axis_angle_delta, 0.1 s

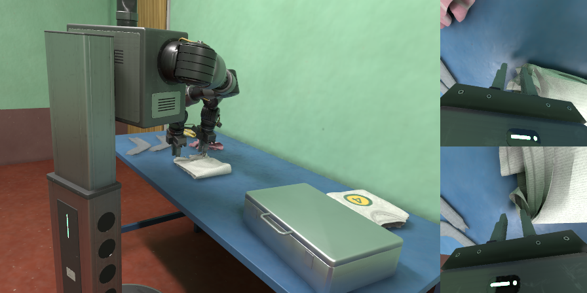R 446 138 37, 21 18 -96, -31 -92 -24, 28. L 582 90 37, 7 22 -97, -32 -92 -23, 28. Base. Camera -659 -855 541, 79 54 -29, 58 -81 8

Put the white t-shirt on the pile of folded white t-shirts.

right position: 0.3 0.8 0.0; rotation: 0.96 -0.28 0.00 1.8
left position: 0.2 0.8 -0.1; rotation: 0.96 -0.28 0.00 1.8
base: 0.0 0.0 0.0
